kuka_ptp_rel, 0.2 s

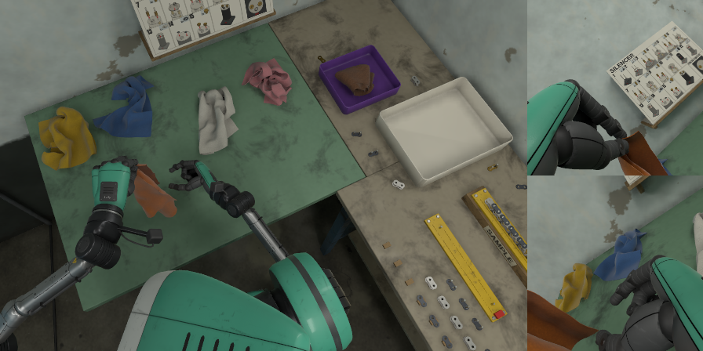R joints -2 9 -9 113 37 -33 50, 516 -61 961, 38 88 -29, 92 -40 0, 19, tips 15 23 124, 15 71 126, 6 44 74, -10 40 66, -22 39 60. L joints 70 46 -58 137 22 -66 60, 464 2 1206, 60 -31 -74, -66 34 -68, 0, tips 15 -41 125, 18 -54 126, 6 -45 63, -10 -43 56, -22 -42 51. Torso joints 311. Base. Camera -5 -93 2042, 35 -17 -92, -45 -89 0

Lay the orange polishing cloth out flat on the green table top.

R: PTP_REL {A1 5.57, A2 7.84, A3 -3.26, A4 -4.78, A5 14.84, A6 0.49, A7 -6.35}
R: GRIP(18.0)
L: PTP_REL {A1 -0.02, A2 0.08, A3 0.04, A4 0.10, A5 0.01, A6 -0.01, A7 0.03}
L: GRIP(0.2)
